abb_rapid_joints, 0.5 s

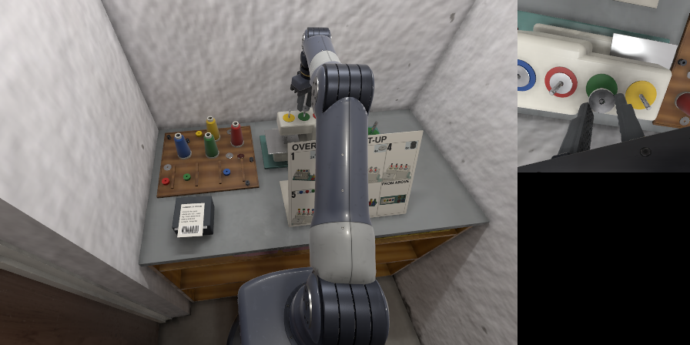R joints 9 66 31 0 82 -35, 704 -106 233, 0 0 -100, -44 90 0, 29. Torso joints 591. Base. Head -7 54. Camera 15 144 818, 58 -7 -81, -13 -99 0
MoveAbsJ [9.4,66.3,31.1,0.1,82.4,-35.4], vmax, fine, tool0;
g_MoveTo 28.6;
Set_torso [591.5];
Set_base [0.0,0.0,0.0];
Set_head [-7.3,54.0];

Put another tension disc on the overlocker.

MoveAbsJ [9.5,67.1,31.7,0.2,81.1,-35.4], vmax, fine, tool0;
g_MoveTo 1.5;
Set_head [-7.2,53.9];
